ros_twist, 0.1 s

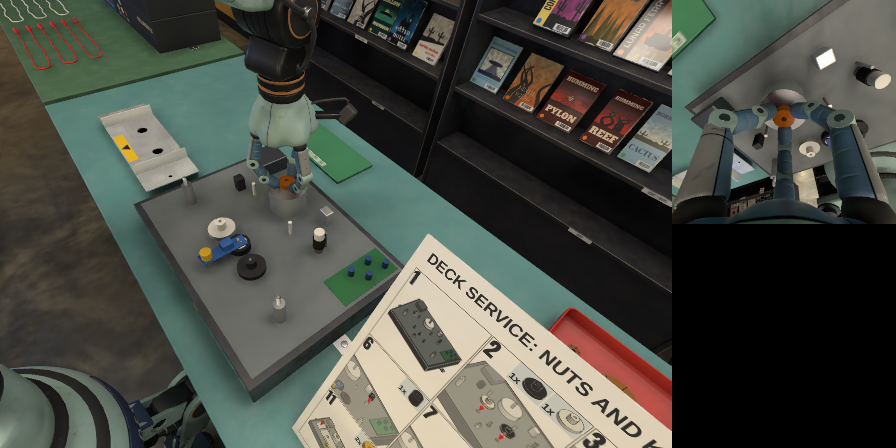R 399 66 908, 0 0 -100, -91 -42 0, 21, tips 0 -18 145, 16 8 145, -16 10 146. Base. Camera 138 -286 1295, 49 45 -75, 72 -69 6

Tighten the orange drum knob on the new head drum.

twist: {linear: {x: 0.000, y: 0.000, z: 0.000}, angular: {x: 0.00, y: 0.00, z: 0.00}}
gripper: {position: 0.023}
thumb: {thumb_x: 0.000, thumb_y: -0.022, thumb_z: 0.004}
index: {index_x: 0.026, index_y: 0.006, index_z: 0.005}
middle: {middle_x: -0.022, middle_y: 0.021, middle_z: 0.006}
cmd_vel: {linear: {x: 0.000, y: 0.000}, angular: {z: 0.00}}
